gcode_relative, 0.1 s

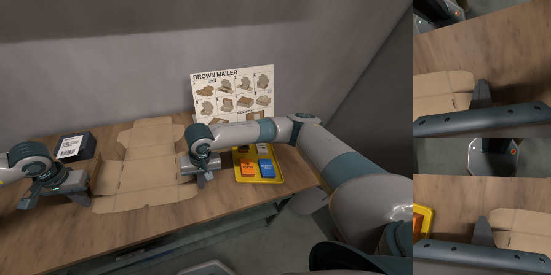R 439 -74 873, 0 0 -100, 7 100 0, 0. L 469 340 873, -1 0 -100, 7 100 0, 0. Base. Head -14 46. Camera 134 -18 1460, 67 -17 -72, -24 -97 0

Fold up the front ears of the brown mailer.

T1 G91 G1 X-0.1 Y3.2 Z3.4
T2 G91 G1 X-0.5 Y-3.1 Z3.4
